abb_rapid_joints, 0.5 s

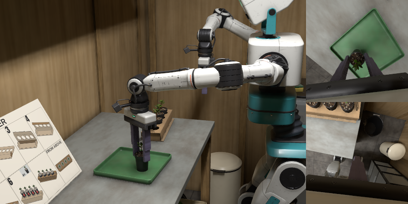R joints 117 29 -102 120 -69 80 -94, 339 -80 137, 0 0 -100, 1 -100 0, 0. L joints 113 65 -124 77 103 -80 60, 484 491 61, 0 0 -100, 79 -62 0, 51. Torso joints 344. Base. Camera 98 1765 681, 24 -92 -30, -97 -25 -3
T_ROB_R: MoveAbsJ [116.5,29.2,-101.8,120.2,-69.2,80.1,-94.0], vmax, fine, tool0;
T_ROB_R: g_MoveTo 0.0;
T_ROB_L: MoveAbsJ [113.5,64.9,-124.0,77.1,102.7,-80.3,60.2], vmax, fine, tool0;
T_ROB_L: g_MoveTo 51.0;
Set_torso [343.9];
Set_base [0.0,0.0,0.0];

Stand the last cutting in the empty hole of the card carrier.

T_ROB_R: MoveAbsJ [116.5,29.3,-101.8,120.2,-69.3,80.1,-94.1], vmax, fine, tool0;
T_ROB_R: g_MoveTo 0.2;
T_ROB_L: MoveAbsJ [117.0,64.9,-121.9,77.5,102.7,-85.8,61.0], vmax, fine, tool0;
T_ROB_L: g_MoveTo 49.3;
